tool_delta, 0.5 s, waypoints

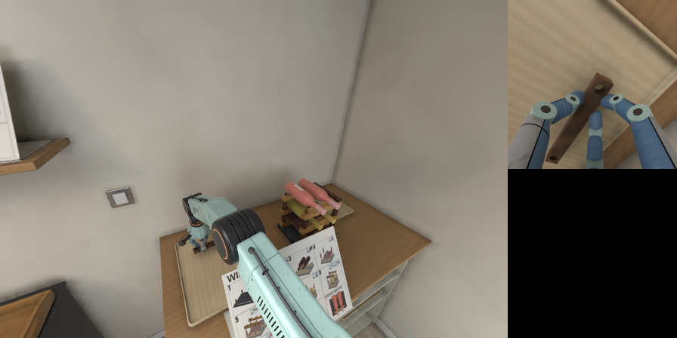R -243 690 602, -4 100 8, -50 -9 86, 22, tips 0 -19 151, 13 13 150, -13 13 151. Base. Camera 743, 0 44 90, 100 0 0

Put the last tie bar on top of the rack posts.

R364448398502504439485t500521491i494485495m508486495 B500500500
